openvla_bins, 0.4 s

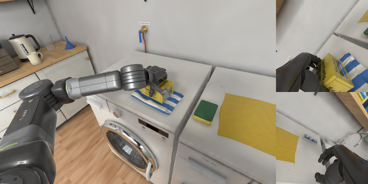R 425 144 143, 33 62 71, 76 -62 19, 28, tips 15 25 124, 24 68 125, 6 68 125, -10 40 66, -21 39 59. L 88 -27 585, 14 44 89, -60 75 -27, 91, tips 15 6 125, 21 -101 126, 4 -99 125, -12 -98 122, -27 -94 107. Head 36 32. Camera 427, -10 -77 -63

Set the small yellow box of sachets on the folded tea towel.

128 128 128 128 128 128 74 128 128 128 128 128 128 128 128 128 128 128 128 128 128 128 128 138 135 128 128 128 200 128 128 128 128 128 128 128 128 128 128 128 128 128 128 128 128 128
